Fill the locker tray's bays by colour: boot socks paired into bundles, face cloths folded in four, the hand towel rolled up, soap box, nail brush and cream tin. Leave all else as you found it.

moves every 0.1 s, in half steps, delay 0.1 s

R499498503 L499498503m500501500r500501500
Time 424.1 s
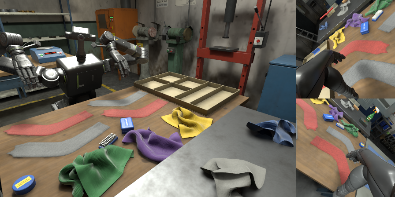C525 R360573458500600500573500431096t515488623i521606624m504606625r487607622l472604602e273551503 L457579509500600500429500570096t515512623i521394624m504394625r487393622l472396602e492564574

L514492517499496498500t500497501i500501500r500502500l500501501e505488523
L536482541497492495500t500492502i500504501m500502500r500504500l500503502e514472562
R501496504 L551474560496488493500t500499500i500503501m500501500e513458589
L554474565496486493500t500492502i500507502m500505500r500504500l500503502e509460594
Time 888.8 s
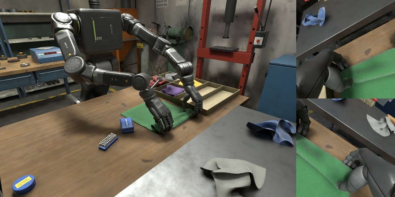C525 R520614422505598520573510432053t515513624i521581626m504581625r487581622l472583610e423555448 L555615450477597498430485569029t515474624i521430625m504428625r487431622l472429610e525543541

R499514503 L498514501497500499500t500496500i500503500m500502500r500503500
R497510502 L497508502t500494499i500504499r500504500l500504500
R498500501t500503500i500497500m500497500r500497500l500498500 Lt500494498i500504499m500503499r500503500l500503500
R500498500t501506500m500499500r500494500l500494500 L499500503t500495499i500503500m500503500r500503500l500503500
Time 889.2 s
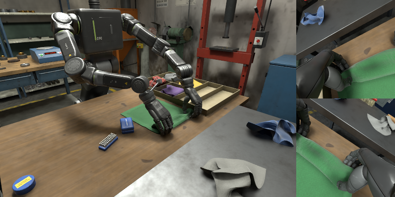C525 R520616423506598519573509432053t515513624i521581626m504581625r487581622l472583610e423556449 L555617450478597497430486570024t515471624i521433625m504430625r487434621l472432610e523545541

R503498498t501514498i500493499m500497499 L503498501t500495499i500503500
R505498497501502502500t502525495i500488498m500494499r500495500l500495500 Lt501490498i500505499m500503500
R506498494t502531492i500484497m500490498r500496500l500496500 L503498501t501484496i500509498m500505499r500501500l500501500
R505498497501500502500t502525492i500486497m500490498r500495500l500495500 Lt501484495i499509497m500505498r500502500l500502500
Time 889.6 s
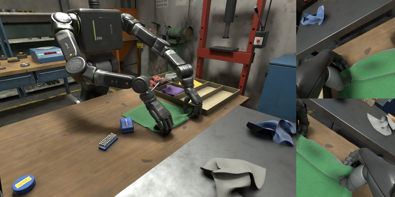C525 R521616422506598520572510431028t516530622i521571624m504576624r487575622l472577610e424556449 L556617450478597497430486570016t516466622i521437624m504433625r487437621l472435610e523545540

R503498498t501516495i500488498m500490499r500493500l500493500 L500498500t501485494i499509497m500506498r500503500l500503500
R503496498501500502500t501512496i500489498m500492499r500493500l500493500 L500498500503500501500t501487495i499509497r500503500l500503500
R503496498m500493500r500494500l500494500 Lt502485494i500511497m500505499
R505496497501500502500t501515494i499488497m500493499r500495500l500495500 L500498500t502482492i500513496m500506499
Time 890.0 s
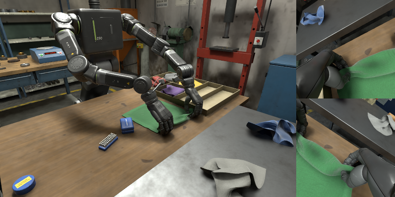C525 R522616421504598521572511431009t517541620i521564624m504567624r487567622l472569610e426555450 L556617450477597498430485570007t516460621i520439624m504437624r487440621l472438610e522544539

R504498495t501516493i499487496m500493498r500495500l500495500 L500498500t502481492i500514496r500502500l500502500
R504496495501500502500t501517493i499486496m500492498 Lt502480491i499514495m501506498
R502498496r500497500 L500498500t502479491i499515495m501506498r500503500l500502500
R503496498501500502500t501518492i500486496r500498500l500498500 L500498500t502478490m501507498r500503500l500502500
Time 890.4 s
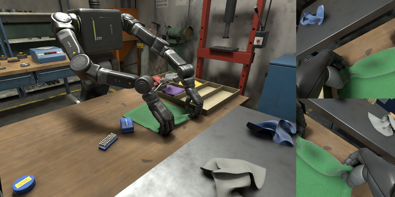C525 R523616420503598522572513432008t517541621i520563624m504564624r487562622l472564610e429553450 L556617449477597498430485569006t516460622i521440624m504439624r487441622l472440610e522544538

R503496498t502519492i500485496m501492498r500497500l500498500 L500498500
Ri500485495 L501498502i499516495r500502500l500502500
R500498500t502520491m500492497l501498500 Lt502477489i499516494m500507497
Rt501521491i499484495m500491497r500497500l501498500 Lr500502500
